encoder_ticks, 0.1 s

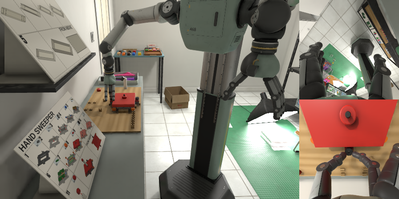R joints 27 86 -63 102 -55 -10 52, 332 -524 886, 0 0 -100, 65 76 0, 13, tips 0 -16 145, 23 103 129, 0 15 146, -23 103 129. L joints -31 133 20 119 -56 23 -125, 455 359 1159, 0 0 -100, 0 -100 0, 126, tips 0 76 145, 23 -74 147, 0 -74 147, -23 -74 147. Torso joints 885. Base. Camera 1032 502 1400, -66 -63 -41, -69 72 0
2352,3027,1335,3203,1418,1933,2637,13,0,-16,145,23,103,129,0,15,146,-23,103,129,1699,3560,2279,3399,1407,2308,626,126,0,76,145,23,-74,147,0,-74,147,-23,-74,147,885,0,0,2048

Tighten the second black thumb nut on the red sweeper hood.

2354,3029,1334,3206,1420,1933,2325,13,0,-16,145,23,103,129,0,16,147,-23,102,129,1699,3560,2279,3399,1407,2308,626,126,0,76,145,23,-74,147,0,-74,147,-23,-74,147,885,0,0,2048
